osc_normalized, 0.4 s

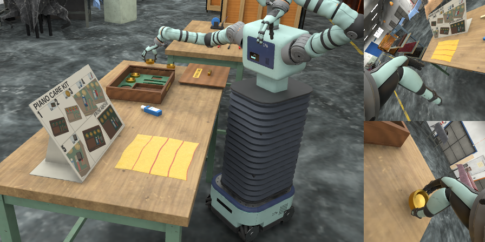R 348 -694 46, -5 -7 -100, 87 -50 0, 49, tips 13 8 105, 17 70 105, 3 70 105. L 379 267 403, 1 -1 -100, -97 -26 -1, 81, tips 13 10 103, 18 -89 104, 3 -90 105. Base. Camera 1431 1215 725, -52 -73 -45, -83 56 4

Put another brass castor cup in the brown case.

[0.017, 0.018, 0.296, 0.000, 0.000, 0.014, 0.15, 0.000, 0.000, 0.000, 0.000, 0.000, 0.000, 0.000, 0.000, 0.000, 0.000, 0.000, 0.000, 0.000, 0.000, 0.000, -1.00, 0.000, 0.000, 0.000, 0.000, 0.000, 0.000, 0.000, 0.000, 0.000, 0.000, 0.000, 0.000]
